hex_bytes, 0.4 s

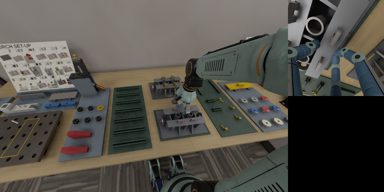R 207 461 310, 1 100 0, -13 0 99, 21, tips 0 -44 146, 5 2 146, -5 2 146. Base. Camera 536, 0 77 64, 100 0 0

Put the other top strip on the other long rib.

8007FE80F800800800D7C8006C78499668C691469A8C490D800800800
